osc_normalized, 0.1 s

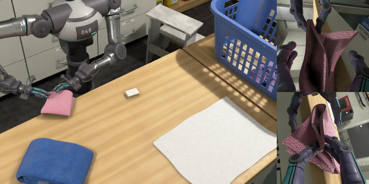R 249 -289 27, 76 63 -13, 30 -16 94, 1, tips 0 -8 98, 8 4 99, -8 5 98. L 266 -245 13, 24 -96 -15, -4 15 -99, 74, tips 0 43 96, 8 -42 97, -8 -42 97. Camera 1234 -649 1076, -53 46 -71, 61 79 5

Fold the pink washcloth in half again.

[0.000, 0.000, 0.000, 0.000, 0.000, 0.000, 1.00, 0.000, 0.000, 0.000, 0.000, 0.000, 0.000, 0.000, 0.000, 0.000, 0.008, -0.017, 0.019, 0.000, 0.000, 0.000, -0.79, 0.000, 0.000, 0.000, 0.000, 0.000, 0.000, 0.000, 0.000, 0.000]
